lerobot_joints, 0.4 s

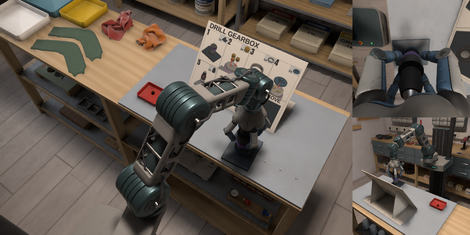R joints -14 30 26 94 0 60 28, 620 -69 126, -1 0 -100, 73 -68 -1, 67, tips 0 -43 158, 43 0 157, 0 43 157, -43 0 157. Torso joints 588. Camera 13 -276 1063, 46 39 -80, 59 -81 -6
{"j1.pos": -14.1, "j2.pos": 29.5, "j3.pos": 26.4, "j4.pos": 93.5, "j5.pos": 0.0, "j6.pos": 60.4, "j7.pos": 27.6, "grip.pos": 42, "thumb_x.pos": 0.0, "thumb_y.pos": -42.8, "thumb_z.pos": 157.5, "index_x.pos": 43.2, "index_y.pos": 0.0, "index_z.pos": 157.3, "middle_x.pos": 0.0, "middle_y.pos": 43.2, "middle_z.pos": 157.4, "ring_x.pos": -43.0, "ring_y.pos": 0.0, "ring_z.pos": 157.3, "t1.pos": 588.4}

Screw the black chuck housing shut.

{"j1.pos": -9.4, "j2.pos": 23.1, "j3.pos": 25.0, "j4.pos": 95.8, "j5.pos": 0.1, "j6.pos": 59.3, "j7.pos": -24.7, "grip.pos": 42, "thumb_x.pos": 0.0, "thumb_y.pos": -42.7, "thumb_z.pos": 157.6, "index_x.pos": 43.3, "index_y.pos": 0.0, "index_z.pos": 157.2, "middle_x.pos": 0.0, "middle_y.pos": 43.5, "middle_z.pos": 157.4, "ring_x.pos": -43.9, "ring_y.pos": 0.0, "ring_z.pos": 157.3, "t1.pos": 589.1}
